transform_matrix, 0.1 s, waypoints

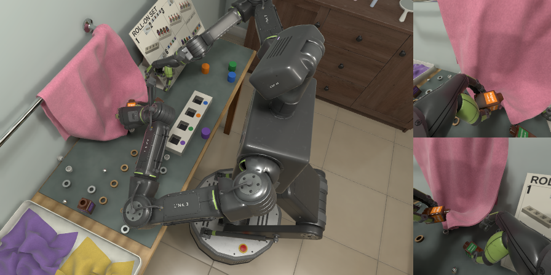R 465 -200 921, 13 54 -83, 99 -14 6, 57, tips 15 11 124, 23 83 126, 7 83 125, -10 40 66, -21 39 60. L 504 -40 941, 26 -54 -80, -90 -44 0, 32, tips 15 -22 124, 23 -68 125, 6 -70 125, -10 -43 56, -22 -42 51. Base. Camera 141 491 1836, 7 -49 -87, -97 -25 6
right matrix: 0.079 0.989 0.127 0.465 0.829 -0.136 0.542 -0.200 0.553 0.062 -0.831 0.921; gripper: 0.057; thumb: 0.015 0.011 0.124; index: 0.023 0.083 0.126; middle: 0.007 0.083 0.125; ring: -0.010 0.040 0.066; little: -0.021 0.039 0.060
left matrix: 0.350 -0.900 0.259 0.504 -0.723 -0.436 -0.536 -0.040 0.595 0.001 -0.804 0.941; gripper: 0.032; thumb: 0.015 -0.022 0.124; index: 0.023 -0.068 0.125; middle: 0.006 -0.070 0.125; ring: -0.010 -0.043 0.056; little: -0.022 -0.042 0.051
base: 0.000 0.000 0.000

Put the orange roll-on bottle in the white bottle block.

right matrix: 0.172 0.967 0.186 0.471 0.744 -0.251 0.620 -0.173 0.646 0.032 -0.763 0.947; thumb: 0.015 0.010 0.124; index: 0.023 0.084 0.126; middle: 0.007 0.084 0.125
left matrix: 0.360 -0.895 0.262 0.504 -0.722 -0.445 -0.529 -0.040 0.590 0.001 -0.807 0.942; gripper: 0.017; thumb: 0.020 -0.056 0.112; index: 0.022 -0.050 0.120; middle: 0.005 -0.053 0.119
